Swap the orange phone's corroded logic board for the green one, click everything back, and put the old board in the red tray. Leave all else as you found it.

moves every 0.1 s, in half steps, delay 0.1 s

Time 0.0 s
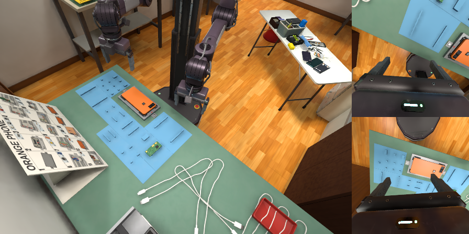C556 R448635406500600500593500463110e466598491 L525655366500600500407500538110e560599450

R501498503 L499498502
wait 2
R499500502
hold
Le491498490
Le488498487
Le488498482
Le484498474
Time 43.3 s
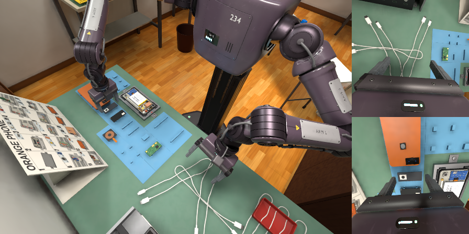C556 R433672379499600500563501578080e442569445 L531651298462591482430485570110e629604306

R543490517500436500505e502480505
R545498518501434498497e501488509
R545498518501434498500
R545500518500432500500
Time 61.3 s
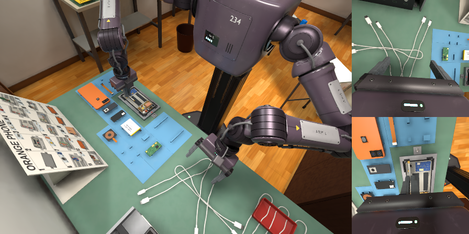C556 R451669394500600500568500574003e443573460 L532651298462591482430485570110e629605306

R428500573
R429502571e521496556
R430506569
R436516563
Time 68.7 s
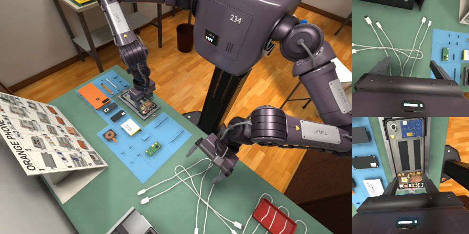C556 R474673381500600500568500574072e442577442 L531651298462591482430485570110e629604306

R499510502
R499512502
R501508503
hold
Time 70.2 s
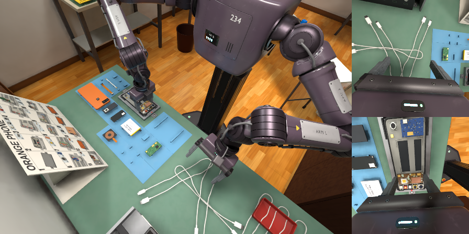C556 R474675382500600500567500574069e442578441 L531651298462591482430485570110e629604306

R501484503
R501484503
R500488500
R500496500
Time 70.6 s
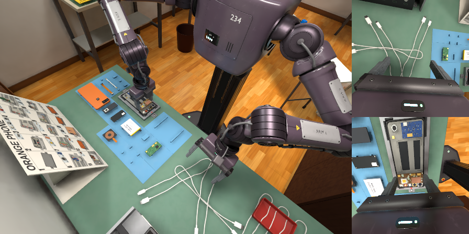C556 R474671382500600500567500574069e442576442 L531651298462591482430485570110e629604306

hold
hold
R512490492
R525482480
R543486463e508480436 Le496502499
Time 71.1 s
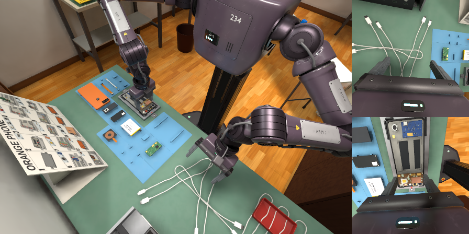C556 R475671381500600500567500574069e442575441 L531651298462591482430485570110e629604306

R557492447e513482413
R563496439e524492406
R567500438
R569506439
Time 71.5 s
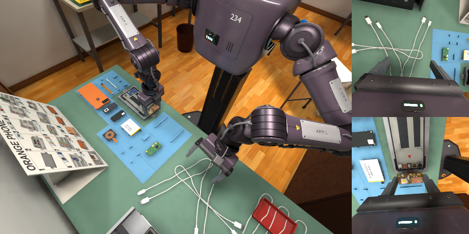C556 R486669370500600500567500574069e445572423 L532651298462591482430485570110e629604306

R567514440e542498411
R557526449e544498421
R545530457e538514442
R528526477e524520466
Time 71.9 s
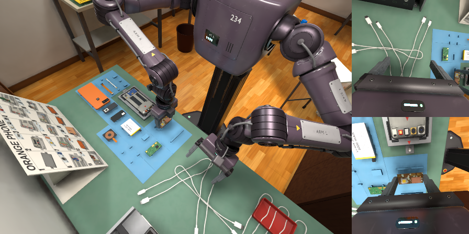C556 R500672356500600501567500574069e454573404 L532651298462591482430485570110e629604306

R509516493
R502508501
hold
hold
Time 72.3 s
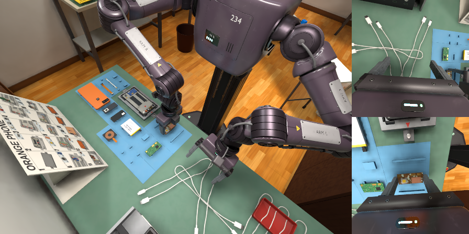C556 R504677352500600500567500574069e457576400 L532651298462591482430485570110e629604306

hold
R499506502
R499512504
R500512504
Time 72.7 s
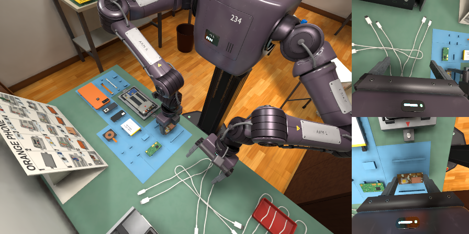C556 R504677352500600500567500574069e457577399 L532651298462591482430485570110e629604306

R501508503497500501514
R501504503497500501509
R501500503500500500500
hold
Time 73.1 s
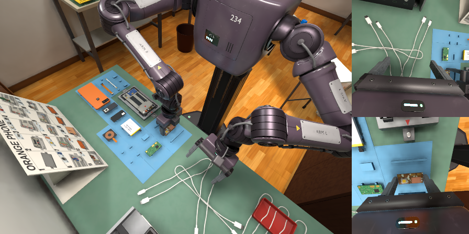C556 R504679352499600499567501574076e457578399 L532651298462591482430485570110e629604306

hold
hold
hold
hold
R499488502
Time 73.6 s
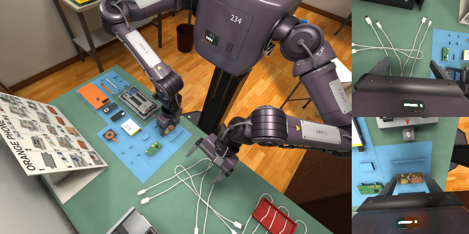C556 R504679352500600500567501574078e457578399 L532651298462591482430485570110e629604306

R497474501
R492460488
R483452472
R469462449
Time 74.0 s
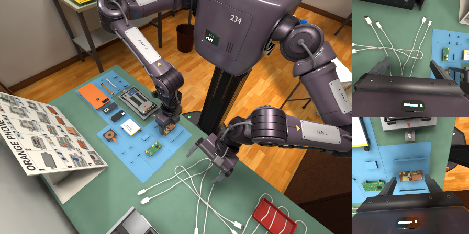C556 R503674351500600500567501574078e457575400 L532651298462591482430485570110e629604306

R456478431e517484479
R451490423e524490471
R453496423e528494466
R463502440
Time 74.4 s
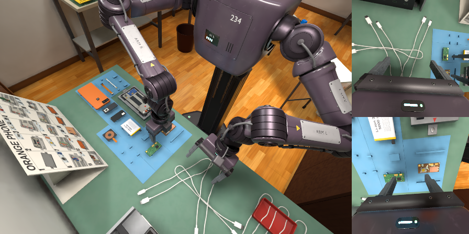C556 R494669337500600500567500574078e460571396 L532651298462591482430485570110e629604306

R475508460
R488514482
R495514496
R499510504
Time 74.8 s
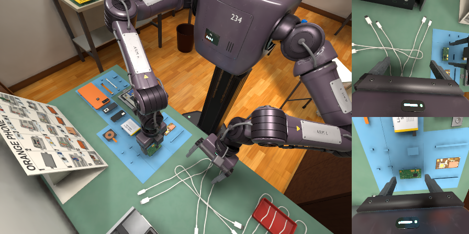C556 R488671326500600500567500574078e464572391 L532651298462591482430485570110e629603306

R500504504
hold
hold
R500510504500502500500
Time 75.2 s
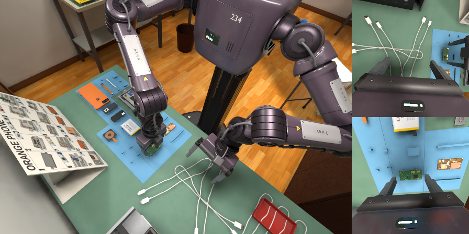C556 R488672327500600500567500574078e465573391 L532651298462591482430485570110e629603306

R500520504
R500522504
R500520504
R501512503
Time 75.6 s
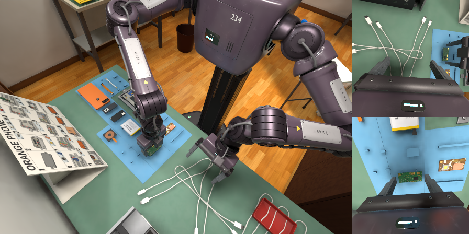C556 R488676327500600500568500573078e465575390 L532651298462591482430485570110e629603306

R499504502
hold
R500500504
R501500503500500500482
hold
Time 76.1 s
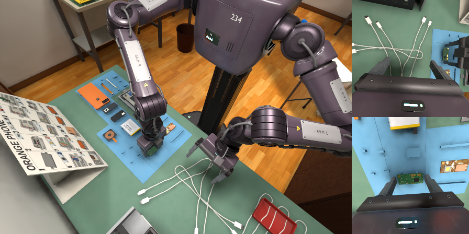C556 R488678327500600500568500573078e465577390 L532651298462591482430485570110e629603306

hold
hold
hold
hold
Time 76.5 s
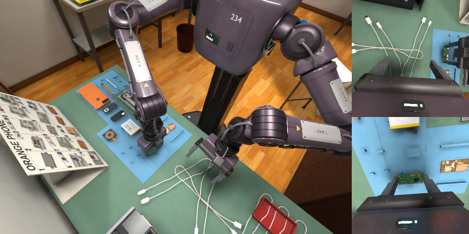C556 R488678327500600500568500573069e466577390 L532651298462591482430485570110e629603306

hold
R500494504
R500490504
R499484502
R499480502
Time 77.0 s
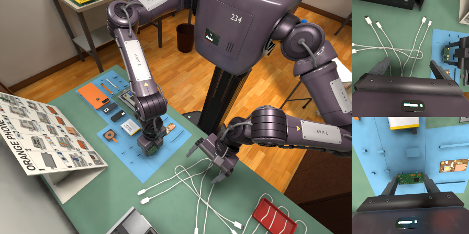C556 R488677327499600500568500573069e465576390 L532651298462591482430485570110e629603306

hold
hold
R501498503
hold
hold
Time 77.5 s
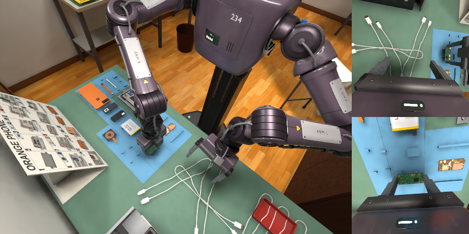C556 R488675327500600500568500573069e465575390 L532651298462591482430485570110e629603306

hold
R496486522
R489474545
R480472572
R474476593e444478570
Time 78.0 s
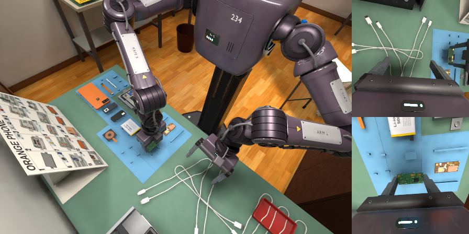C556 R487672331499600500568501573069e461573394 L532651298462591482430484570110e629603306

R472486603e444480581
R473494606e452488582
R473498606e457492586
R473500606e465496587
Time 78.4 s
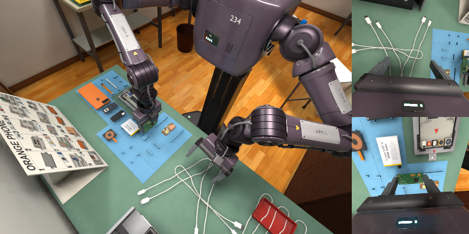C556 R481669353499600499568501573069e449569412 L531651298462591482430485570110e629604306

R474500604e469496595
R474502597500498500500e479496591
R481508576e488500568
R488516551e494508543
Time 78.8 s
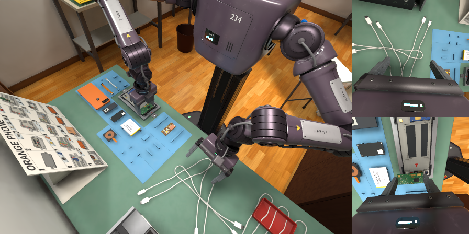C556 R476669375499600499568501574069e443568433 L532651298462591482430485570110e629603306

R494520526e498512516
R499520508
hold
hold
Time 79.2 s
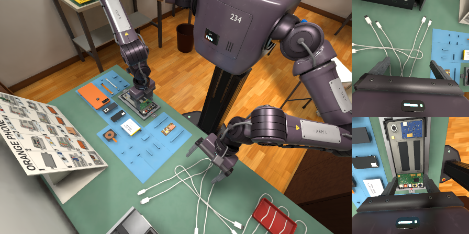C556 R474673382500600500567501574069e442570439 L531651298462591482430485570110e629604306

R501500503
hold
hold
R500504500
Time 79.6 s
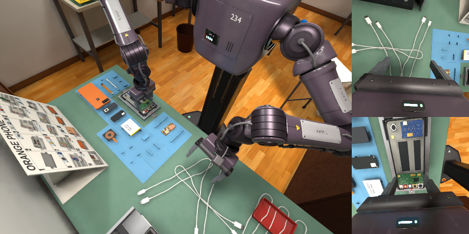C556 R474673382500600500567501574069e442570439 L531651298462591482430485570110e629603306

R502510501
R501508503
R501504503500500500514
R499502502500500500507
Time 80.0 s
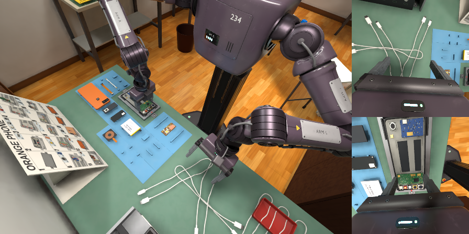C556 R474675382500600500567500574069e442571439 L531651298462591482430485570110e629603306

hold
hold
hold
hold
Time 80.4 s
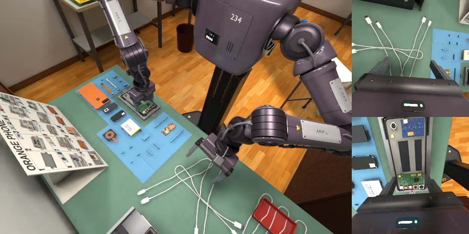C556 R474675381500600500567500574076e442571438 L532651298462591482430485570110e629603306

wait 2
R501494503
R498486499
R486488486
R476494473
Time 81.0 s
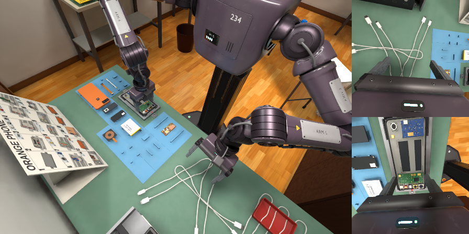C556 R474674381500600500567500574076e442571439 L531651298462591482430485570110e629604306

R472498467
R475500471
R483502483
R494504493
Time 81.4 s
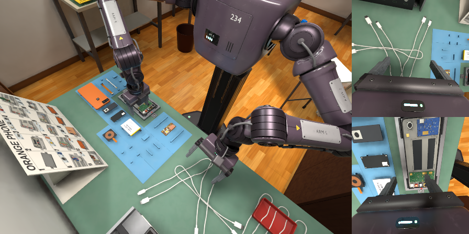C556 R468673375500600500567500574076e442570435 L531651298462591482430485570110e629603306

R500506500
R499506502
R499506502
R501506503
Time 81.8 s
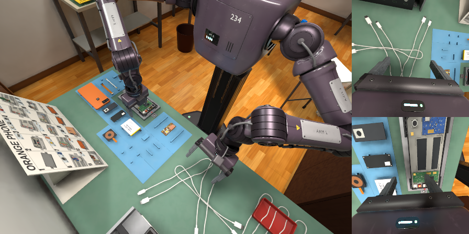C556 R467675374500600500567500574076e442571434 L532651298462591482430485570110e629603306

R501506503
hold
hold
R501494503
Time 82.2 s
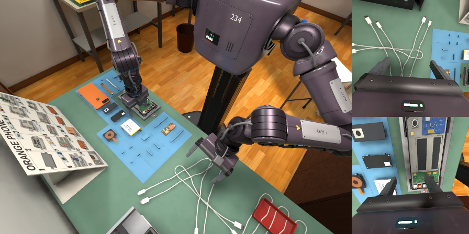C556 R467675374500600500567500574076e442571434 L532651298462591482430485570110e629603306

R502482501497502501460
R514470491497502501460e502482490
R531466480500500500460e506480468 Le494504498
R556478462e512492442
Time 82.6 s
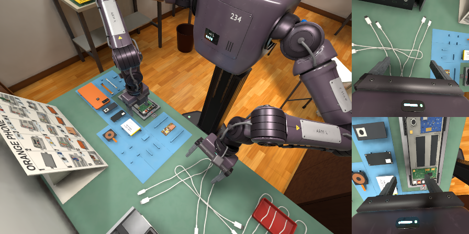C556 R469670372500600499568501573073e442569434 L531651298462591482430485570110e629603306

R574492450500500500460e520506422
R580496444500500500468e528510412
R582500444e535512411
R580500445e540512415
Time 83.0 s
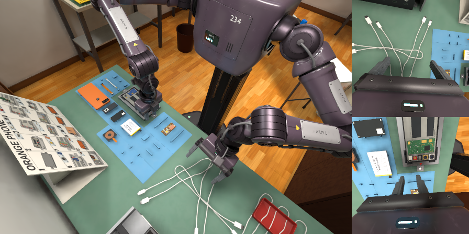C556 R485669360500600500568500574024e446569419 L532651298462591482430485570110e629604306

R577500447e544512421
R564506458e537512439
R543514472
R520516487
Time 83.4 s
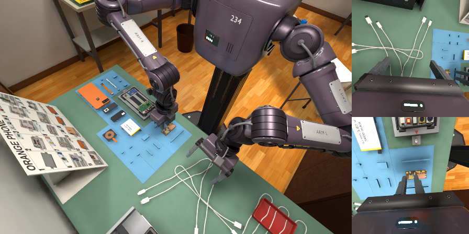C556 R500670349500600500568500574019e455571402 L532651298462591482430485570110e629604306

R504516500
R500510504
R501506503
hold
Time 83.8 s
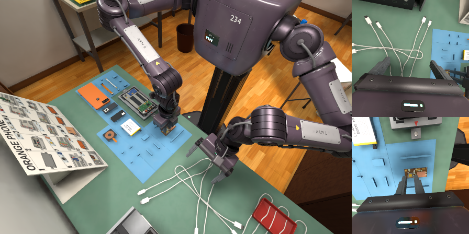C556 R502673348500600500568500574019e457574399 L531651298462591482430485570110e629604306

hold
hold
R499498504
hold
hold
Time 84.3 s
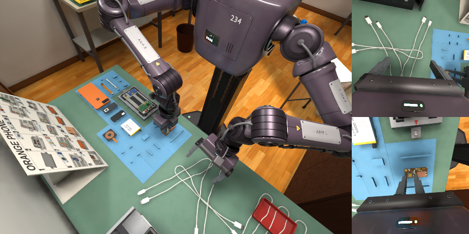C556 R502673348500600500568500574019e457574399 L532651298462591482430485570110e629604306

R499508502500498500500
R499518502
R500522504
R500520504
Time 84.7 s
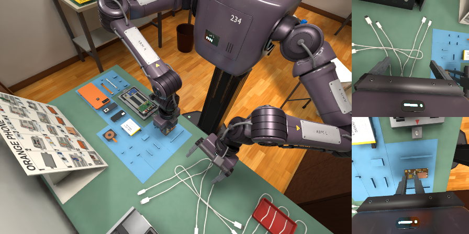C556 R502675348500600500567500574019e457575398 L532651298462591482430485570110e629604306

R499514502
R499506502
hold
hold
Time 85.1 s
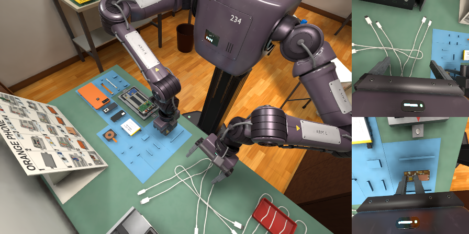C556 R501679348500600500567500574019e458577398 L532651298462591482430485570110e629604306

R499498502499500502488
hold
hold
hold
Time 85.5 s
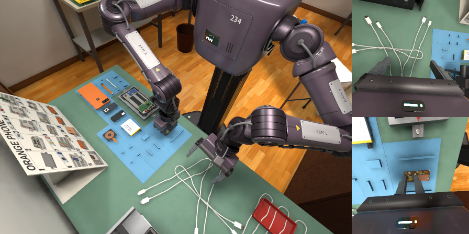C556 R501679348499600500567501574019e458577398 L532651298462591482430485570110e629604306

hold
hold
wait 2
R500488504
R497474507
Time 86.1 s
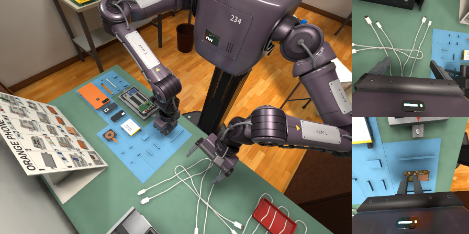C556 R501679348499600500567501574015e458577398 L532651298462591482430485570110e629604306

R484460519
R467454534
R449464553e461470560
R436482565501500498500e457476576
